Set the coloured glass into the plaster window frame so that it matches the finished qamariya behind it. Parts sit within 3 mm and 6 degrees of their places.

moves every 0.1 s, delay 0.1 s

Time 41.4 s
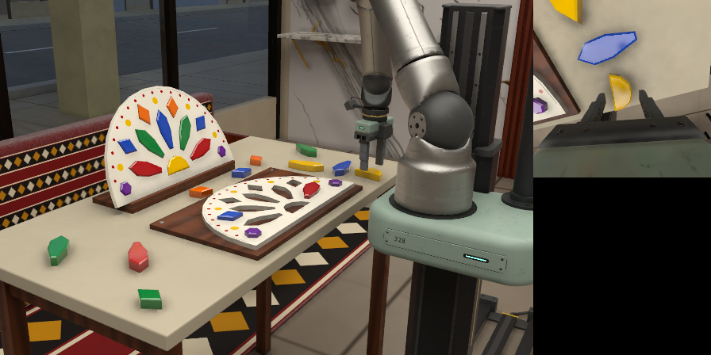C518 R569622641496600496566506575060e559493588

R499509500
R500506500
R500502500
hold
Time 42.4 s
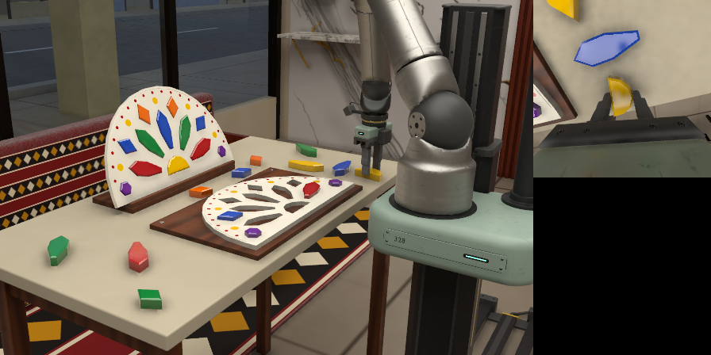C518 R568624641496600496566506575039e559495590

R500481499
R498476497
R496478495
R496486496
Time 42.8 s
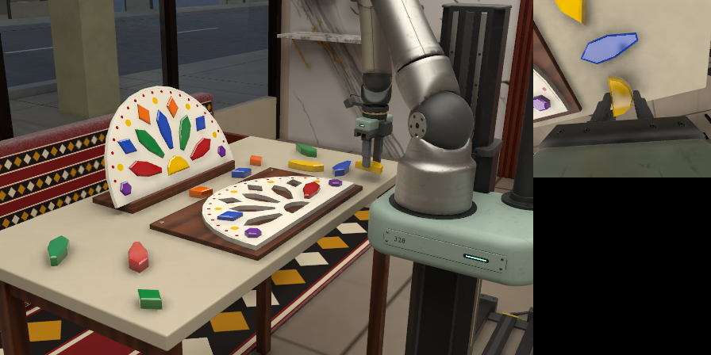C518 R568616641496600496566506575039e559489583

hold
hold
hold
R498499497500498500500
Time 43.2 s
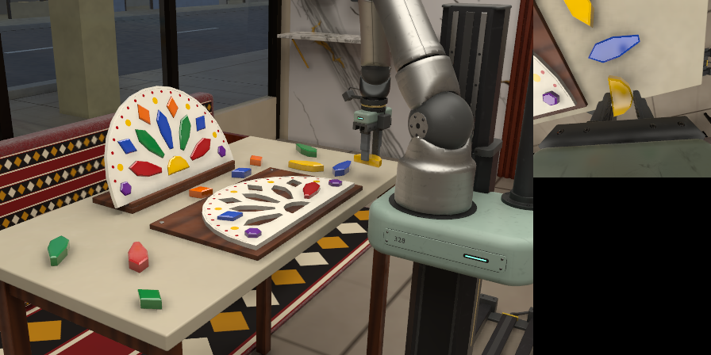C518 R567614640496600496566506575039e559489583

R495498493500494500500
R486496483500487500500
R477495473500480500500
R469495462500472500500
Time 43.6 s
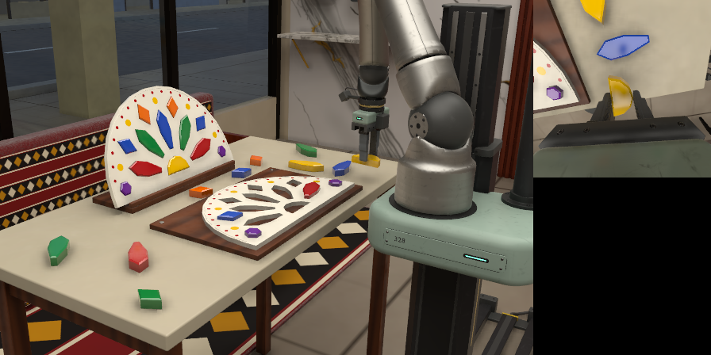C518 R563613634497600495554506584039e559485577

R465496455500466500500
R463498452500464500500
R462499452499464500500
R462500452499464500500
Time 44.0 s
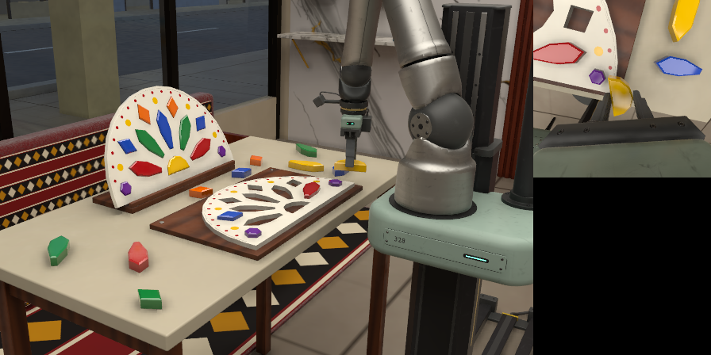C518 R549612612500600495506505600039e559479564

R462500452500464500500
R461500452500464500500
R461500452499464500500
R462502452499464501500
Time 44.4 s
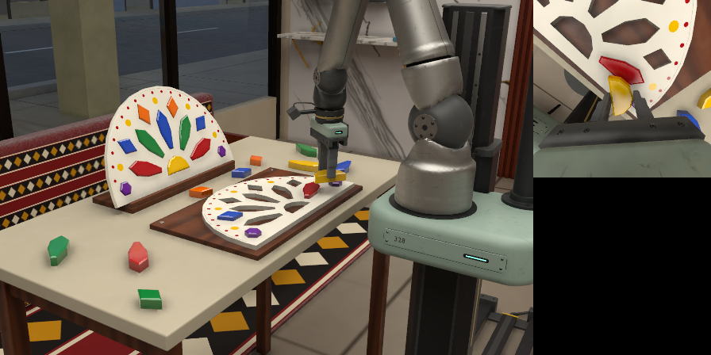C518 R534612590503600495452505587039e557476554

R464505454499466501500
R471508463500473500500
R479510473500480500500
R488509485499489500500
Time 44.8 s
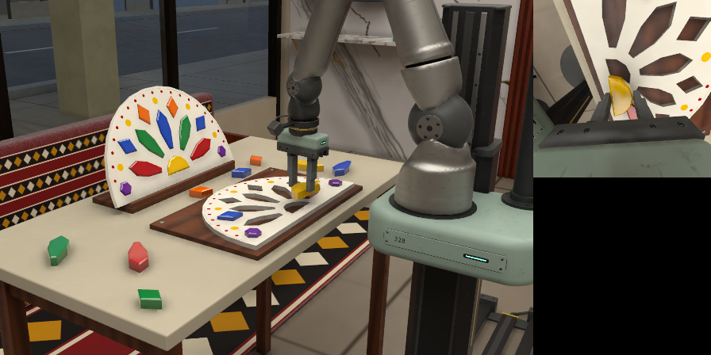C518 R522615572505600497418506556039e551477550

R494507495500496501500
R498503499500499501500
hold
hold
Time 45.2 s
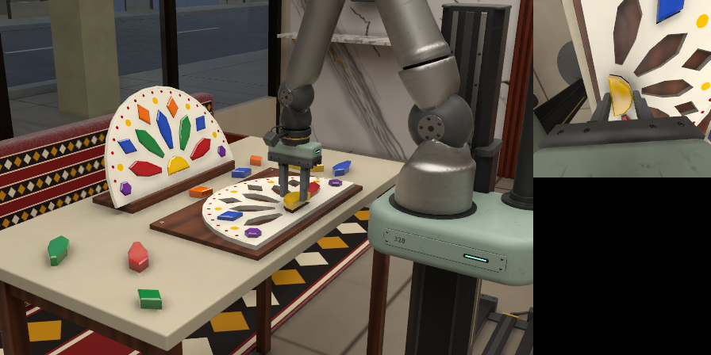C518 R520617569504600497414505550039e549478551

hold
R500501501
R501503501
R501506501
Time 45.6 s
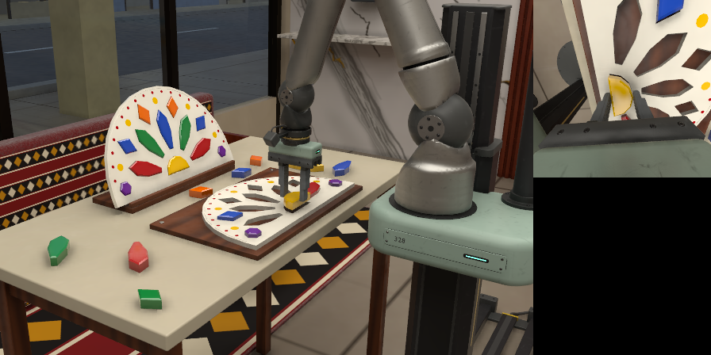C518 R520618570504600497414505550039e549478552

R500508500
R500508500
R500507501
R500505501
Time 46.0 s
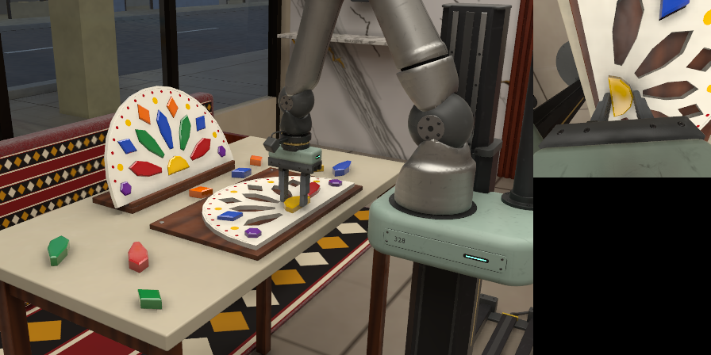C518 R520621570504600497414505550039e546480554

hold
hold
R500502501501500500515
R500502501501500500509
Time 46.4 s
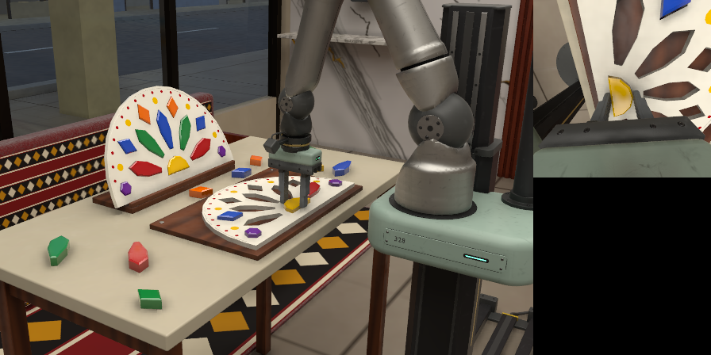C518 R520621570504600496414506550044e546480555

hold
hold
R500497500
R500494500
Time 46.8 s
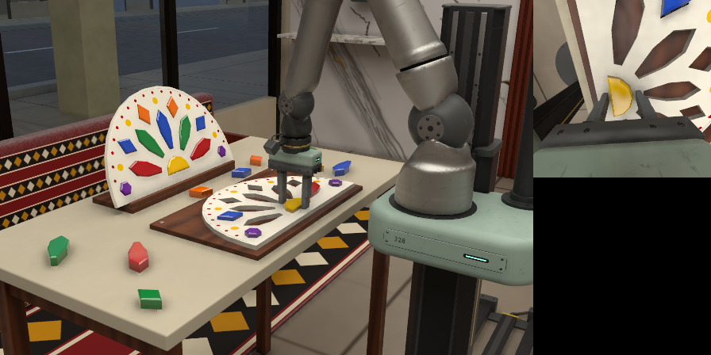C518 R520621570504600497414505550048e546480554

R500490502500502500500
R498486508500504500500
R495485520500508500505
R492489533500515499500
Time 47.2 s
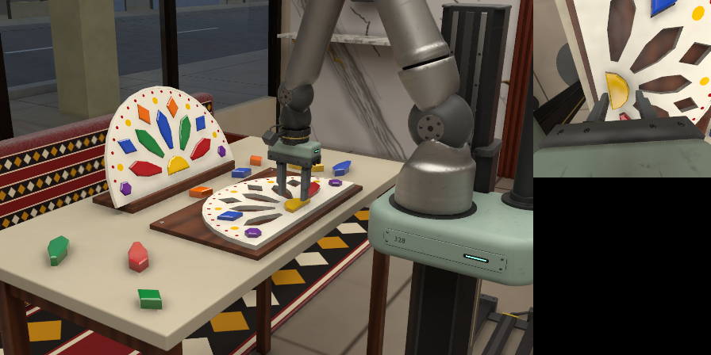C518 R519616574504600497417505556053e549478553

R488494545500520500500
R487498553500524500500
R487500558500526500500
R486501559500526500500
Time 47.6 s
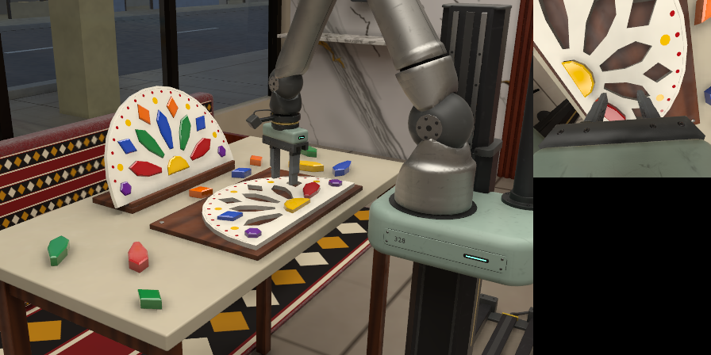C518 R512614596503600495442506581053e545483561

R487500559500526500500
R486500559501525500500
R486500558501525500500
R486500558500526500500
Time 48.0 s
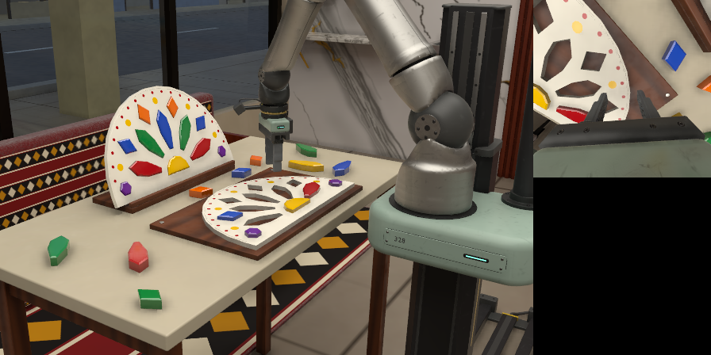C518 R504614623502600494477506597053e537492572

R487500558500526501500
R487500557501525501500
R487501556501525500500
R486504555501525500500
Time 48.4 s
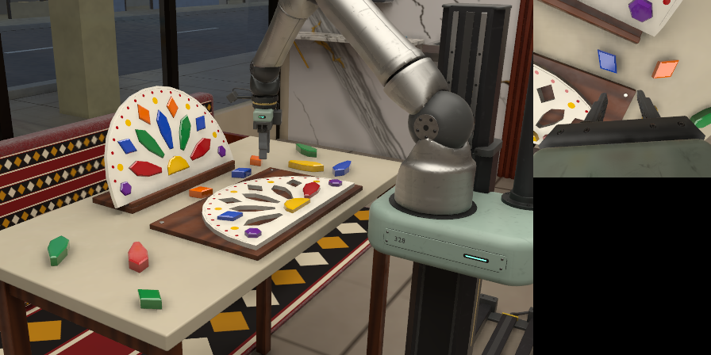C518 R496614649499600494517506598053e530507584

R488508548501522500500
R491511537500516500500
R494511525500510501500
R497509513501506501500
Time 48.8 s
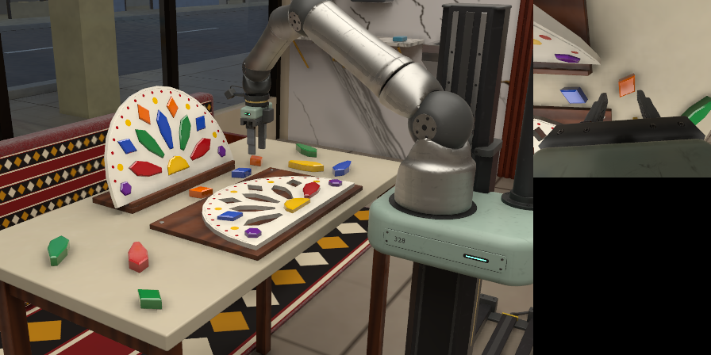C518 R492618667498600494542506591053e527522594

R498505504
hold
R500501500
hold
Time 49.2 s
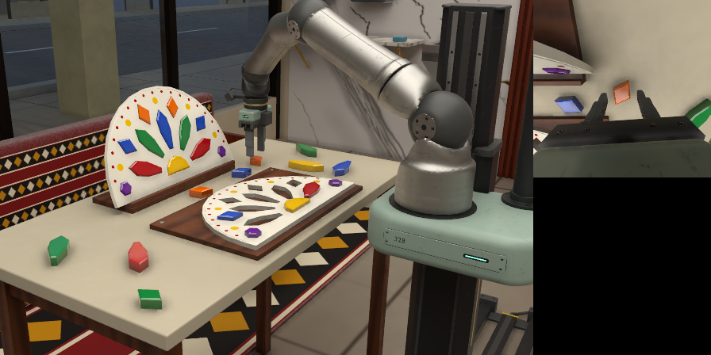C518 R491620668497600495543506590053e526524594

hold
R500504499500499500500
R501508499500498500500
R501510499
R500509500500499500500
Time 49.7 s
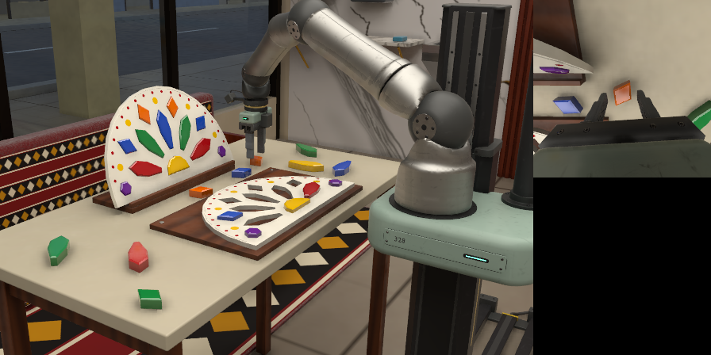C518 R491622668497600495542506591053e526525595

R500506500
R500503500
hold
R500500500500500500471
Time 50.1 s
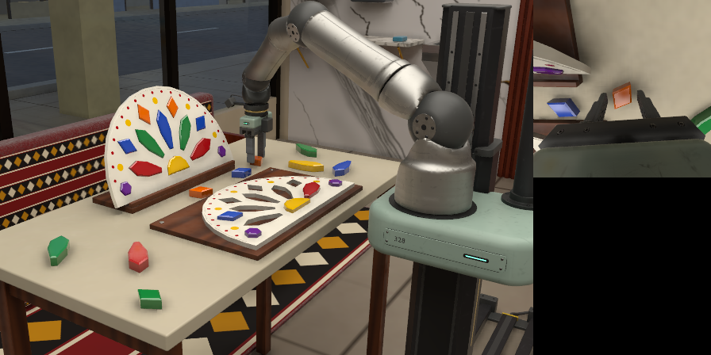C518 R491624668497600495541506591053e526526595

hold
hold
hold
R500498500
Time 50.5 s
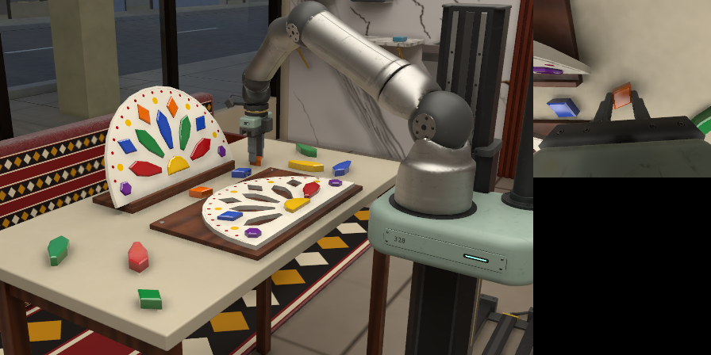C518 R491624668497600495541506591032e526526595

R500490500
R500481499500500500490
R500477496
R500478494
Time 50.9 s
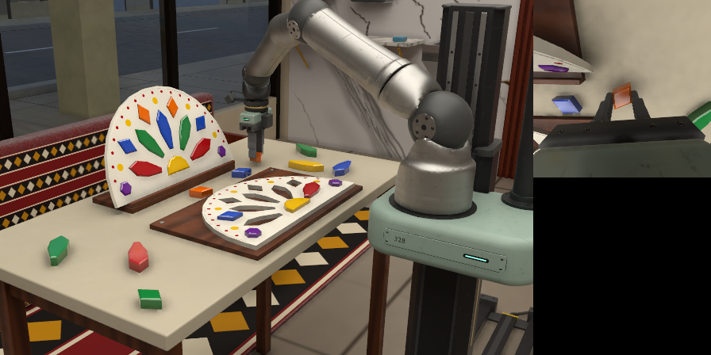C518 R491619667497600495541506591032e527522593

R501486495
R500495498
hold
hold
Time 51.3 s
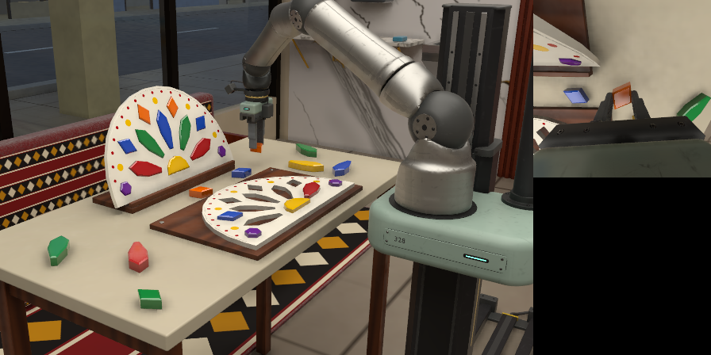C518 R492614666498600495541506591032e527519592

hold
hold
R500499497
R500498492500499500500
R500496481500498500500
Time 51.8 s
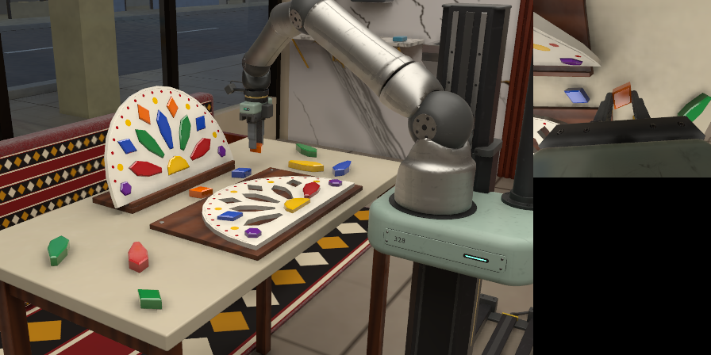C518 R492614664497600495541506591032e527518591

R500495469500498500500
R501495457500497500500
R501496449500496500500
R500498446500495499500
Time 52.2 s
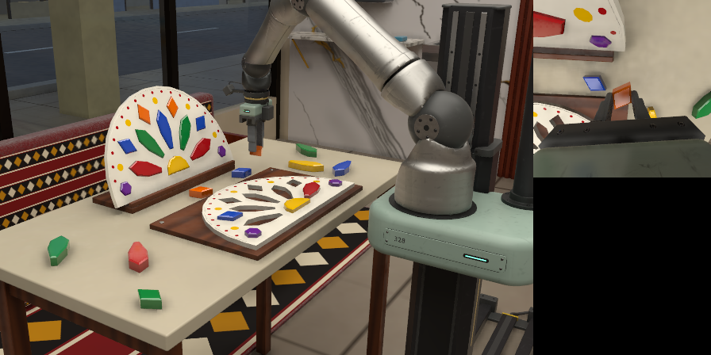C518 R492612646497600495537505593032e527505579

R500500445500495499500
R500500445499495500500
R501499445499495500500
R500502446499496499500
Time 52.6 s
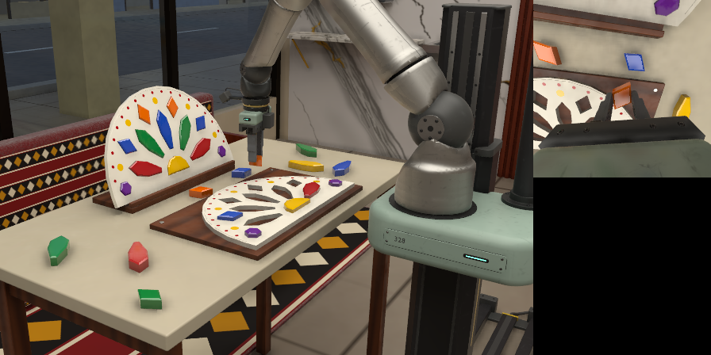C518 R492612622498600495529505596032e530494566

R500506449500496499500
R500509459500496500500
R500511470
R500510483499499500500
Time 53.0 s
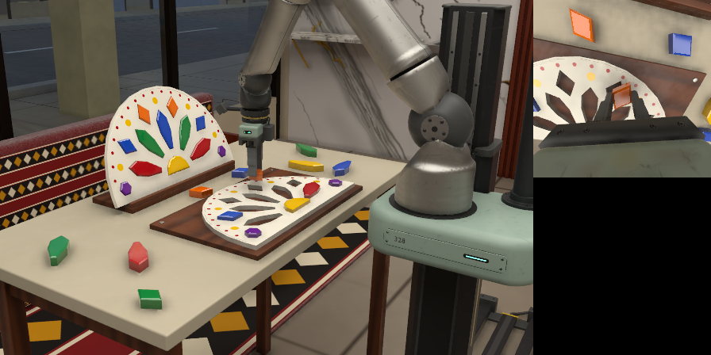C518 R492615603498600495525505597032e530490557

R501507493
hold
R500501500
hold
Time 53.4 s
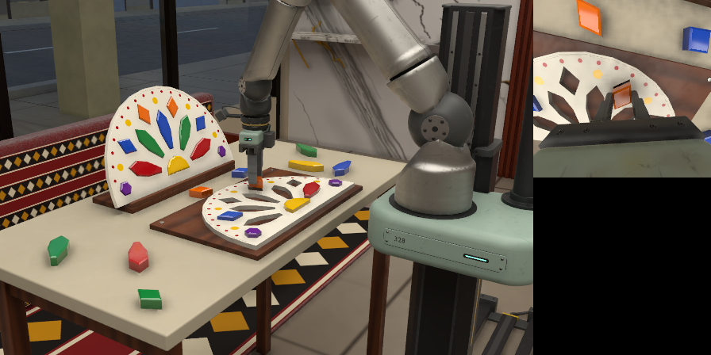C518 R492617601499600494524506597032e530490557

hold
R500501500
R500503500
R500505500
R500507500
R500508500
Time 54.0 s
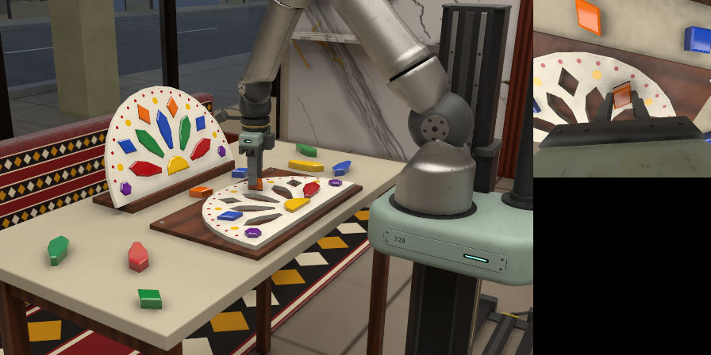C518 R492619601499600494524506597032e528492558

R500508500
hold
R500501500
hold
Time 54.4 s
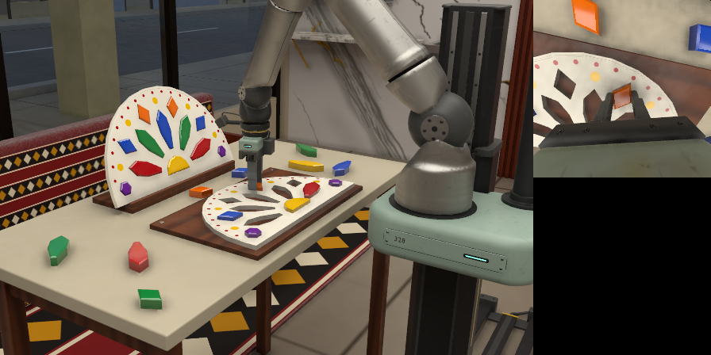C518 R492621601498600494524506597032e528492559

hold
R500502500500499500514
R500502500500499500509
R500502500500500500500
hold
R500498500
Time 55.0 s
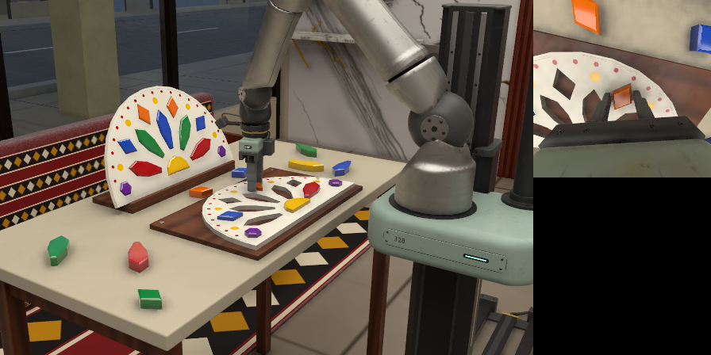C518 R492622601498600495524506597041e528493559

R500494500
R499489503
R498485507500499500500
R496485517500498500512
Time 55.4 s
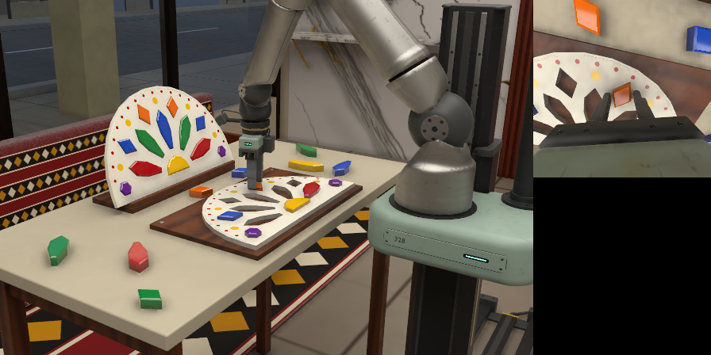C518 R492618602498600495523506597041e529491558

R493488529500497500500
R490493540500496500500
R488498546500495500500
R487502548500494500500
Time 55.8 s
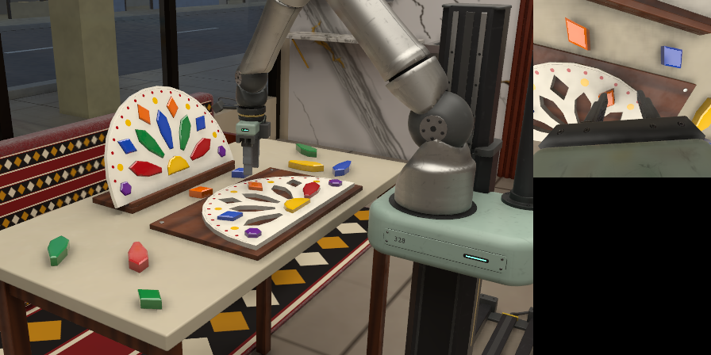C518 R489614616499600495518506598053e528496566

R487505548500494500500
R489507542500495500500
R492510532501497500500
R494511521501498501500
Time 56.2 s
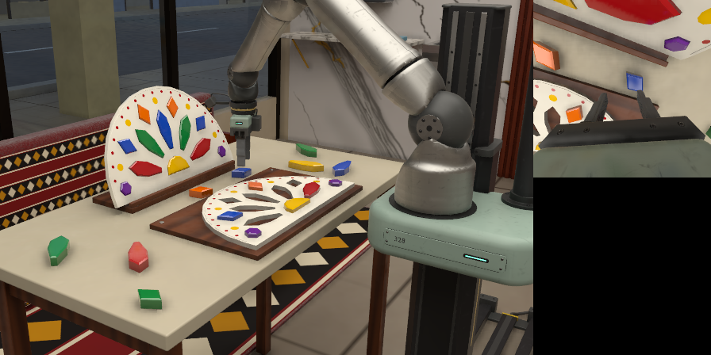C518 R484616635500600494510506599053e524506577

R497509510
R499505504
R499502500
hold
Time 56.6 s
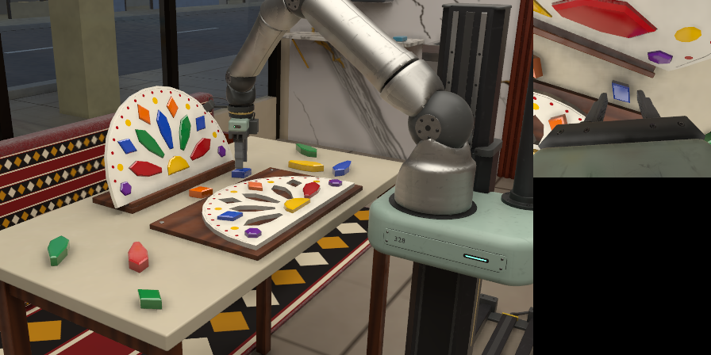C518 R483620639499600494509506599053e524509580

hold
hold
R500504499
R501508499500502500500
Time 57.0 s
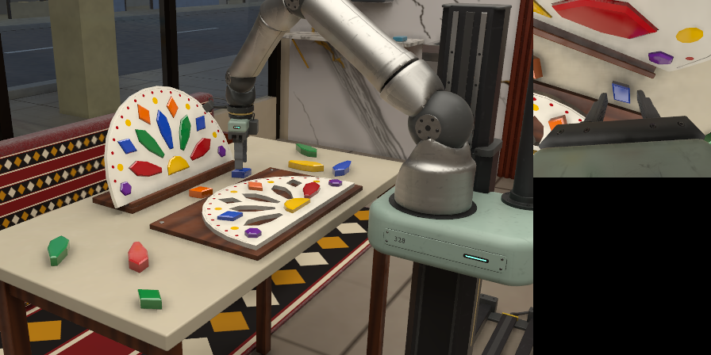C518 R483620639499600495509505599053e524509580

R501510499
R500509500
R500506500
R500503500
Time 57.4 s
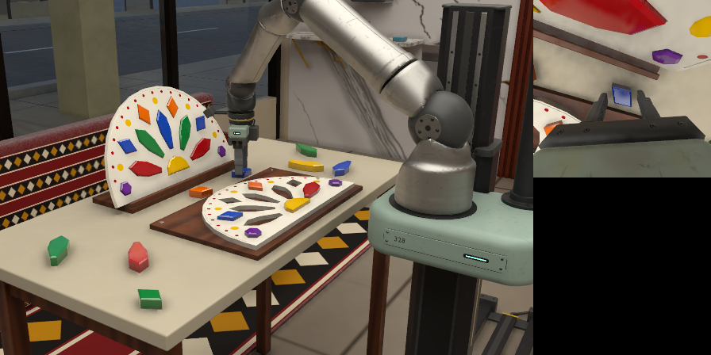C518 R483624639499600495511506599053e523511581

hold
hold
R500500500500500500471
hold
hold
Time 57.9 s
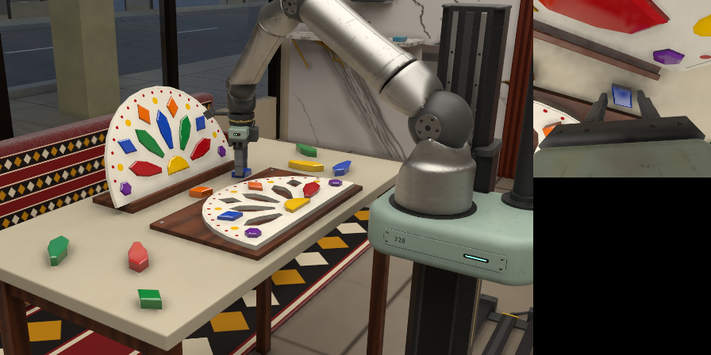C518 R483624638499600495511506599038e523511581

hold
R500494500
R500485500
R501478499
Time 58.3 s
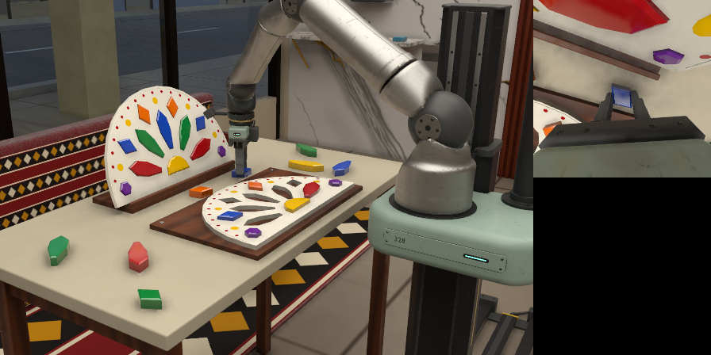C518 R483623639499600495511506599032e523510580

R504477496
R505483496
R503492498
R501498500
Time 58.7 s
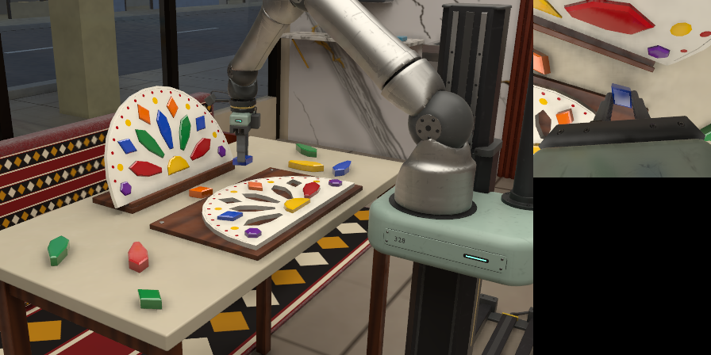C518 R484614637499600495511505599032e526505577

hold
hold
R502499498500498500500
R505497496500495500500
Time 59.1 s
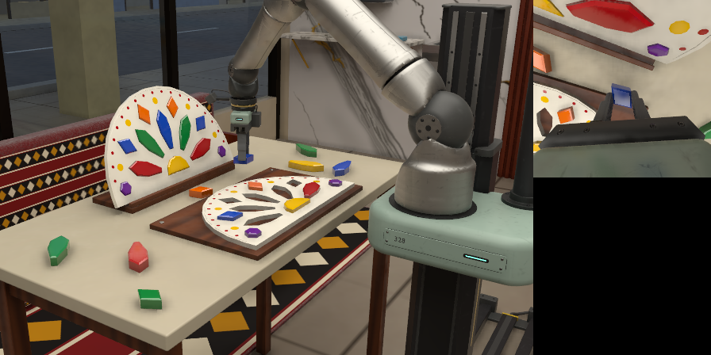C518 R485614637499600494510506599032e526504577

R512496490500488500500
R520496483500480500500
R527495477500472500500
R531496474500467499500
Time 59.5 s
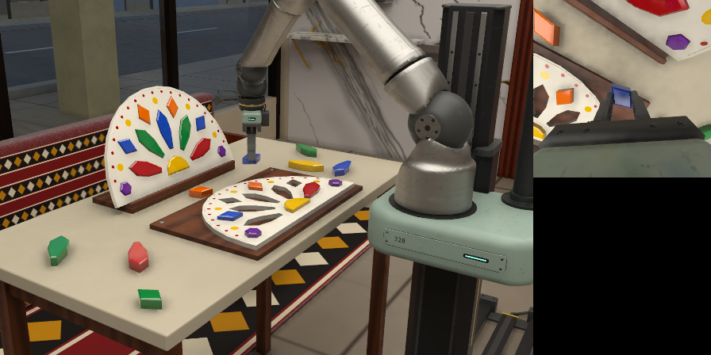C518 R494612629500600495480505598032e533497574

R534498472500465499500
R535500472500464500500
R534502472499465500500
R533505473499467499500
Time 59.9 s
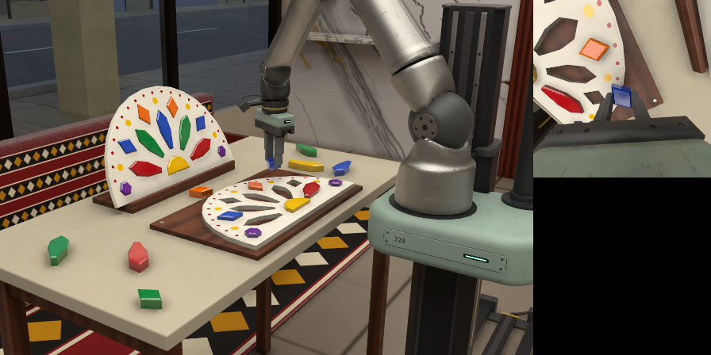C518 R512612616503600496433505574032e545487571

R527508478500473499500
R519510484500480500500
R510509491500489500500
R504506496500496500500
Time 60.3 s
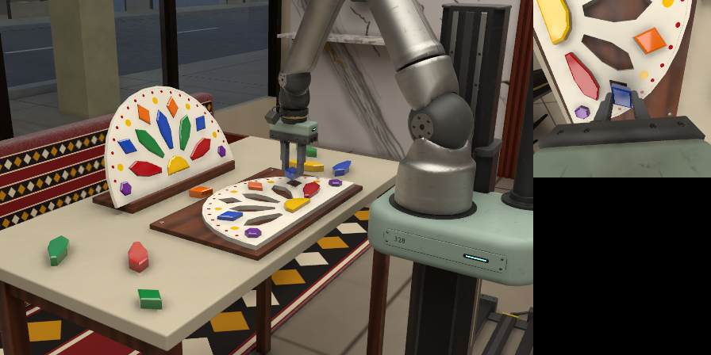C518 R522616609505600498413505549032e550485571

R501503499
hold
R500500500500500500500
R500500500
hold
R500501500
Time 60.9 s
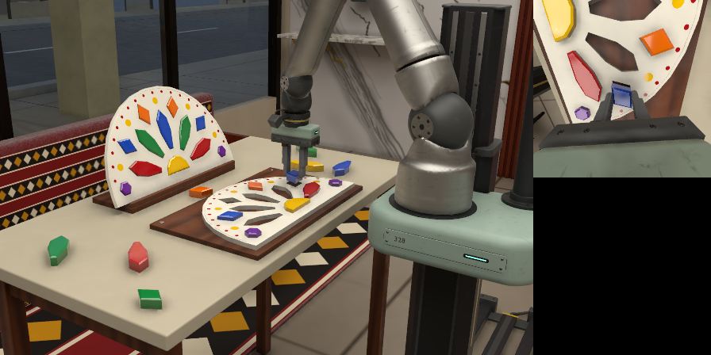C518 R522617609505600498413505548032e550485572

R500503500
R499506499
R499509499
R500509500
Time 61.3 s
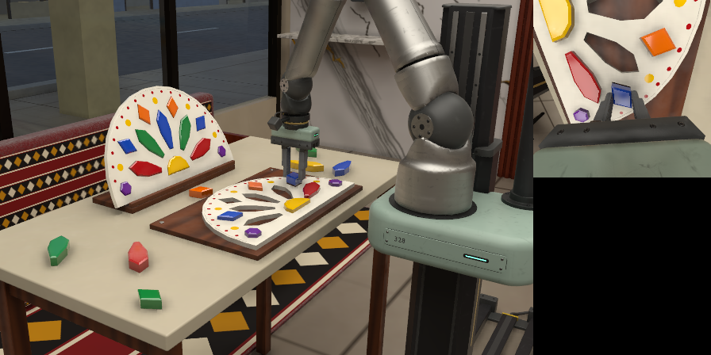C518 R522620609505600498413505548032e549487573

R500507500
hold
R500501500
hold
hold
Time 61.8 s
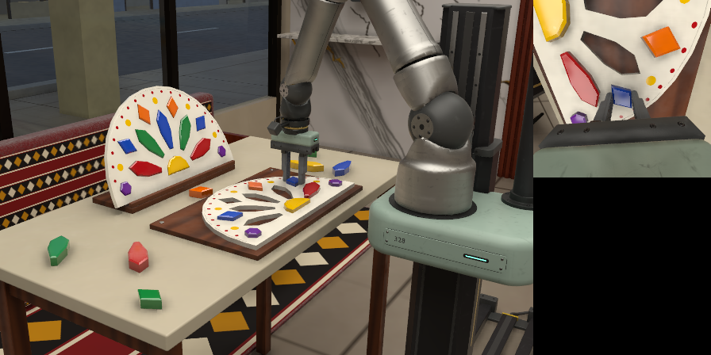C518 R522621609505600497413505548032e548488574

R500501500500500500514
R500501500500500500509
hold
hold
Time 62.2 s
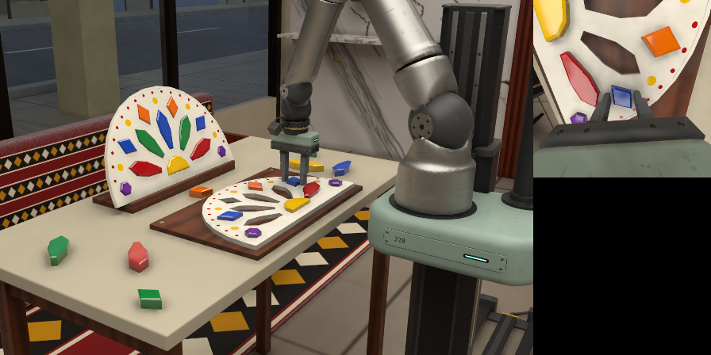C518 R522622609505600497413505548041e548488574

R500498500
R500494500
R501490503500502500500
R502486508500506500500
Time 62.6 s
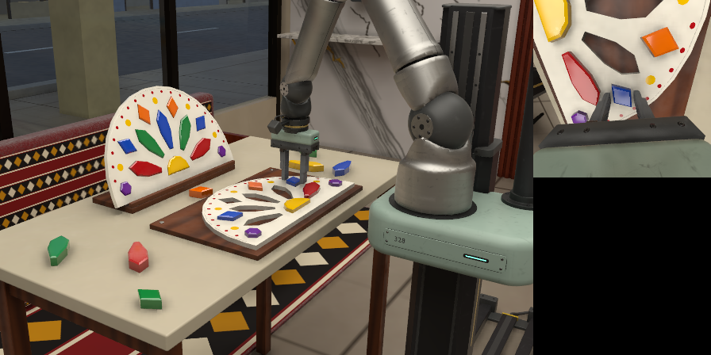C518 R522619609505600497413505549041e549487573

R503485519500513500515
R506488533500523500500
R507493546500532500500
R509497553500538500500
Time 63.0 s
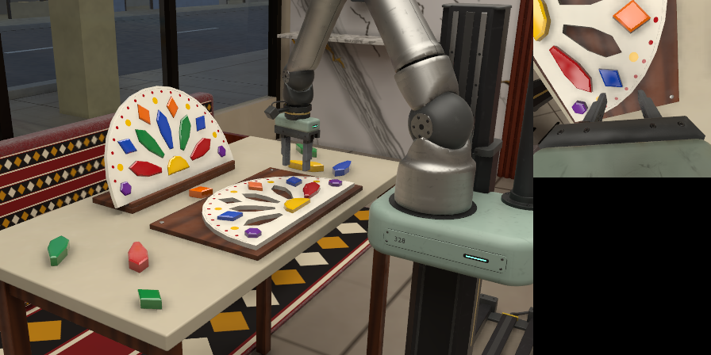C518 R523614623503600496434505575056e549488575

R509499556500541500500
R510500557500541500500
R510501557500541500500
R510500557500541500500
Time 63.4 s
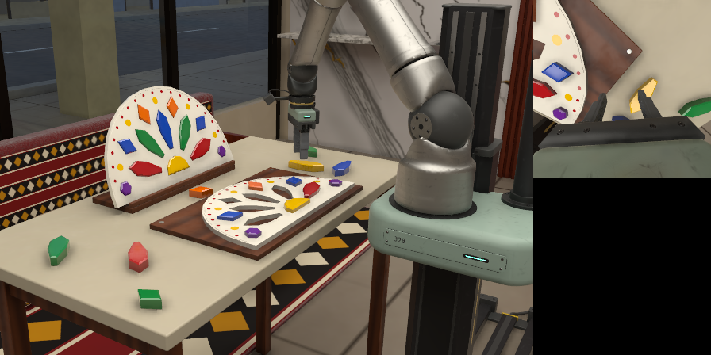C518 R524614648500600494491506599056e545498586

R510500557501541500500
R511500557501541500500
R510502556500541500500
R510505555500540500500
